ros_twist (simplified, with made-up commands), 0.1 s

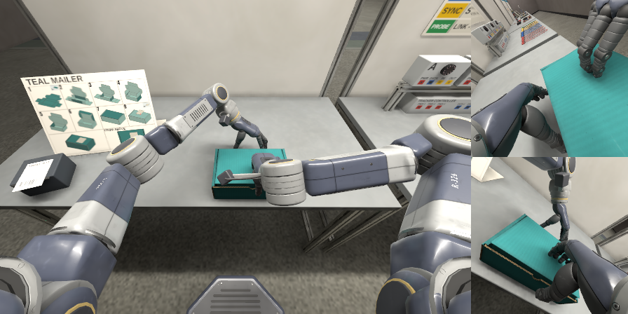R 408 -66 960, 11 0 -99, 99 0 11, 76, tips 15 3 125, 21 92 125, 4 96 125, -13 90 122, -27 89 109. L 570 -51 911, -21 -1 -98, -4 100 0, 96, tips 15 12 123, 21 -106 124, 4 -107 126, -13 -107 122, -28 -104 102. Base. Head 0 49. Camera 112 -1 1400, 66 0 -75, 0 -100 0

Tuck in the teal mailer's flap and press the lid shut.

right_twist: {linear: {x: -0.012, y: -0.001, z: -0.036}, angular: {x: -0.01, y: 0.06, z: 0.00}}
right_gripper: {position: 0.075}
right_thumb: {thumb_x: 0.000, thumb_y: 0.000, thumb_z: 0.000}
right_index: {index_x: 0.000, index_y: 0.000, index_z: 0.000}
right_middle: {middle_x: -0.004, middle_y: -0.012, middle_z: -0.002}
right_ring: {ring_x: 0.000, ring_y: 0.000, ring_z: 0.000}
right_little: {little_x: 0.000, little_y: 0.000, little_z: 0.000}
left_twist: {linear: {x: 0.000, y: 0.000, z: 0.000}, angular: {x: 0.00, y: 0.00, z: 0.00}}
left_gripper: {position: 0.096}
left_thumb: {thumb_x: 0.000, thumb_y: 0.000, thumb_z: 0.000}
left_index: {index_x: 0.000, index_y: 0.000, index_z: 0.000}
left_middle: {middle_x: 0.000, middle_y: 0.000, middle_z: 0.000}
left_ring: {ring_x: 0.000, ring_y: 0.000, ring_z: 0.000}
left_little: {little_x: 0.000, little_y: 0.000, little_z: 0.000}
cmd_vel: {linear: {x: 0.000, y: 0.000}, angular: {z: 0.00}}
head: {pan: 0.00, tilt: 0.00}
